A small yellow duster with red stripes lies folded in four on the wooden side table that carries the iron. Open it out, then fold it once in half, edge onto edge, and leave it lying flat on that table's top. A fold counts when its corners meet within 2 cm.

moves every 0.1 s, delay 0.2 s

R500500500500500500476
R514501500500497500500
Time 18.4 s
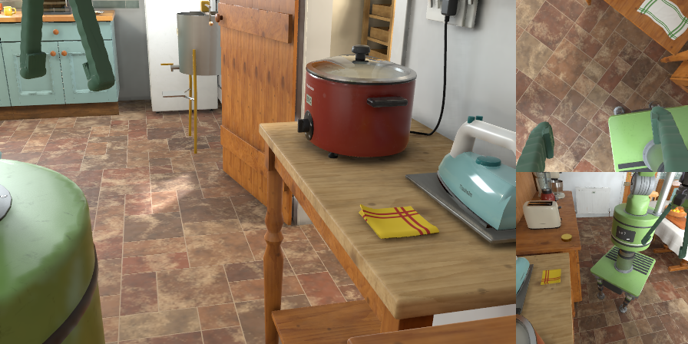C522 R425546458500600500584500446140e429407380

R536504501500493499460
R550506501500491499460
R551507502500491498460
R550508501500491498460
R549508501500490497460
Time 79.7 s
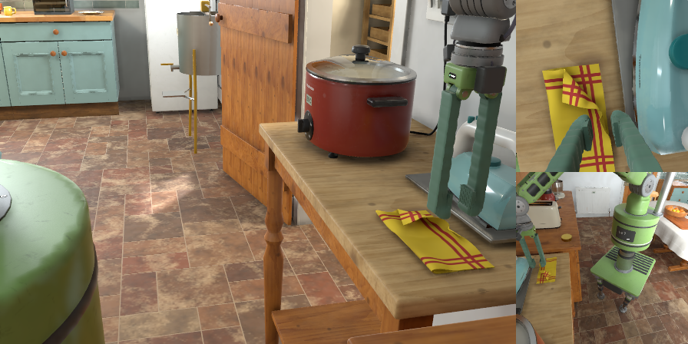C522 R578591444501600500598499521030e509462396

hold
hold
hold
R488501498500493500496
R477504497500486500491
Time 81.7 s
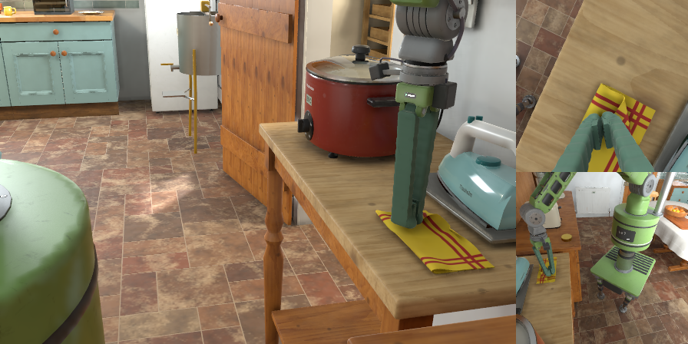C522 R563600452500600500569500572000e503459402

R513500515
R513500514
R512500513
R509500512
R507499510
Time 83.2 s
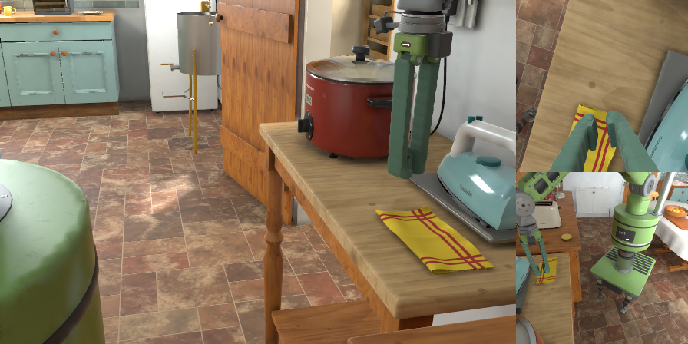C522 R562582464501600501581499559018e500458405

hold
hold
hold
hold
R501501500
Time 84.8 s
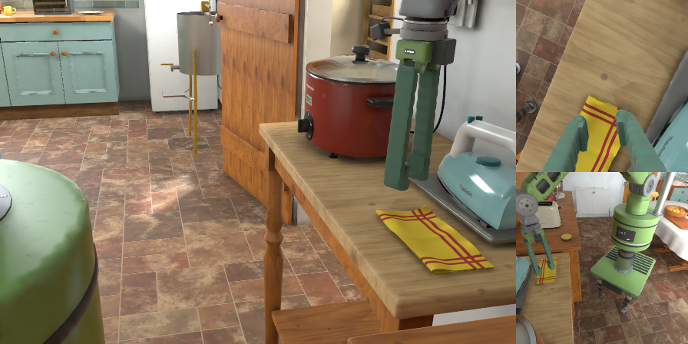C522 R563586459500600501569500572038e501456403

R506513496500494500489
R506513499500496500500
R505514501500499499489
R503513502500500499500
R502512504
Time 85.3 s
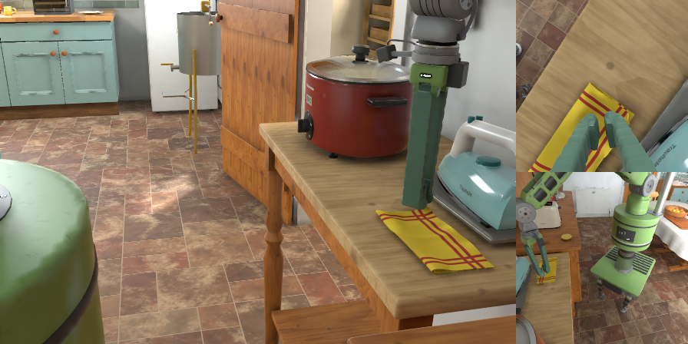C522 R567595456499600500557500582009e504462403

R503510505
R504506506
R504503506
R505501507
R505501508
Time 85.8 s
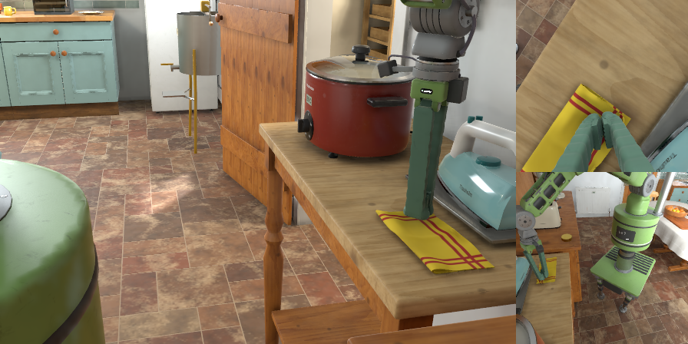C522 R569600459500600500557500582000e506468405

R505501508
R506501509
R506500509
R504501506
R502502504
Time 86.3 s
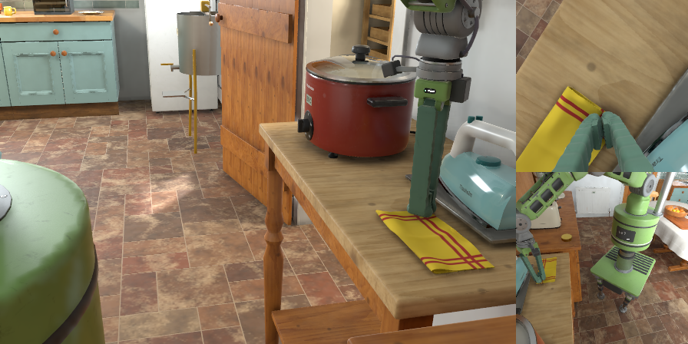C522 R572601463500600500557500582000e507474407

R501504502
R501505501
hold
hold
hold
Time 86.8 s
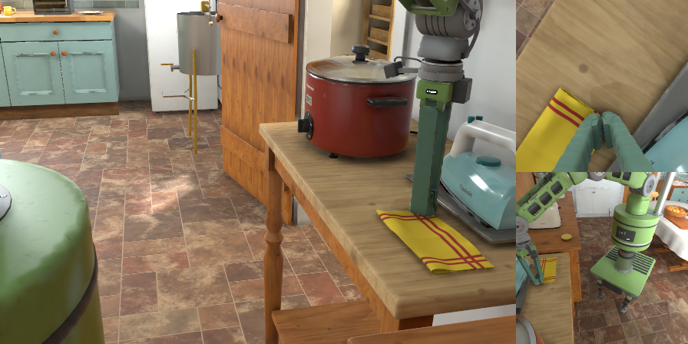C522 R573602465500600500557500582000e507478408

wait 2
R500496500
R500490500
R500485500
R500483500500500500510
R499483500500501500507
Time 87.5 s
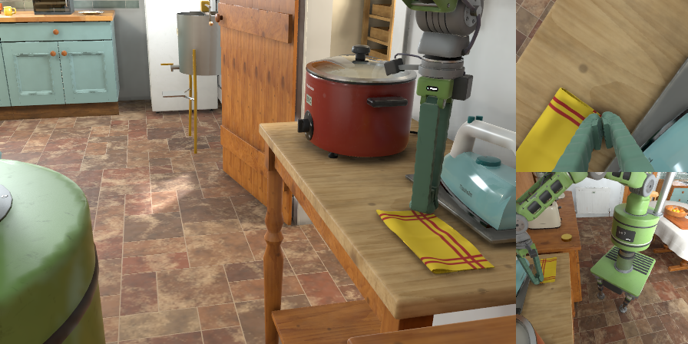C522 R573600465500600500557500582000e507476408

R496484499500503501516
R491483499500506501500
R487482498500508500533
R482482498499511500500
R479482497499514500540
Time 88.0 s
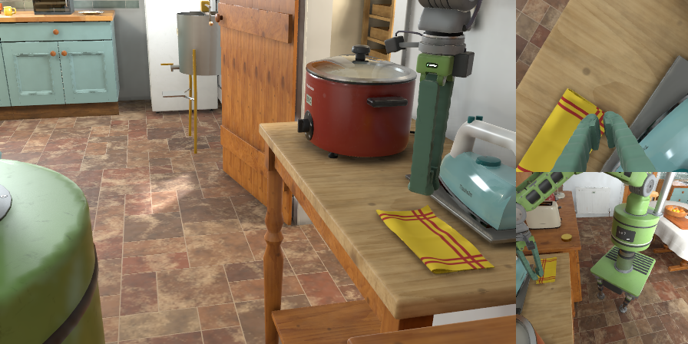C522 R571590465500600501561500579009e505468406

R476483497500516501539
R475483496500516501500
R485489498500510501500
R495497499499504501500
R500501499499501501500
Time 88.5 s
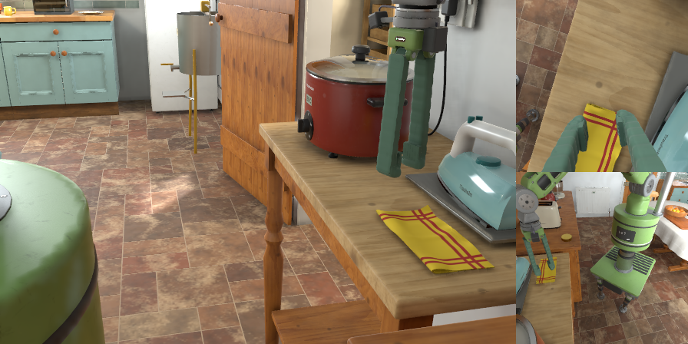C522 R560581463501600501580499560047e497452404

R500500500
hold
hold
R484489493500505500524
R467477486500511500540
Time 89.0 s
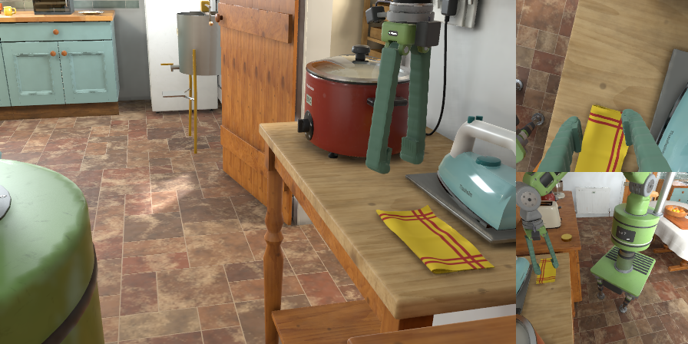C522 R558580463500600500582500557059e496451404

R460472483500513500540
R461474483500513501540
R462475483499513501540
R464476484499512501540
R477485490499507501540
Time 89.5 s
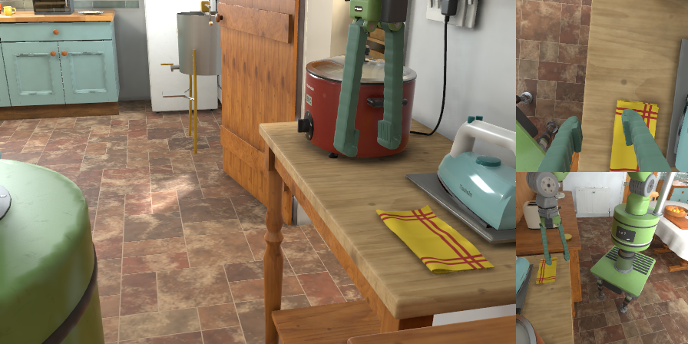C522 R543569456501600501591499541062e485434397

R493496497499502502540
R501501500499500502540
R501501500499500501535
hold
hold
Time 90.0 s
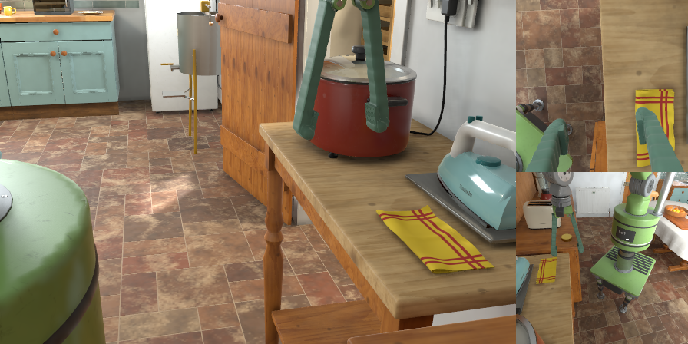C522 R533562451500600501595499530104e478425392

R500500500
hold
hold
hold
hold
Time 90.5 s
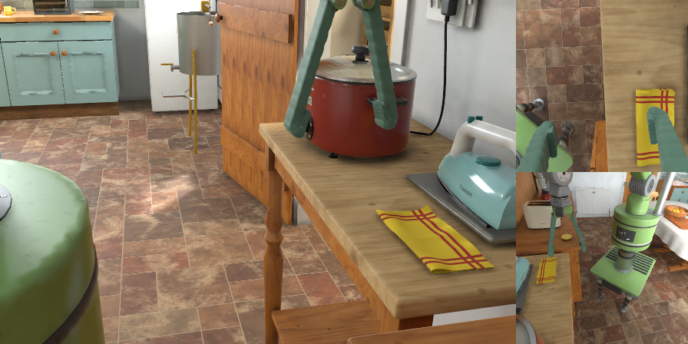C522 R533562451500600500595500530130e478426392

hold
R499499500
hold
hold
hold
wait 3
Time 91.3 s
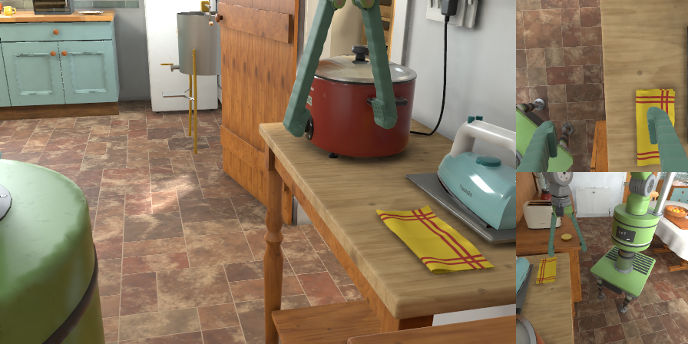C522 R532562451500600500595500530130e478425392

hold
hold
hold
hold
hold
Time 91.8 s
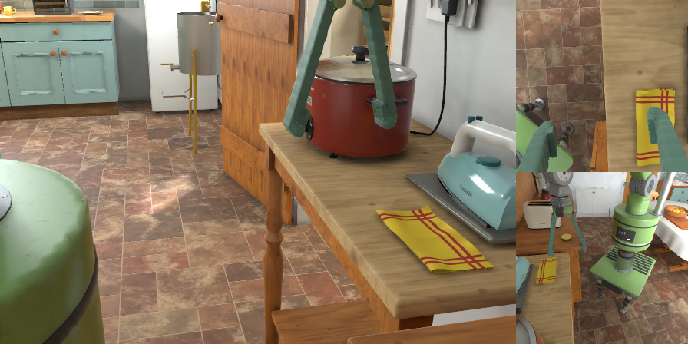C522 R532562451500600500595500530130e478425392

done
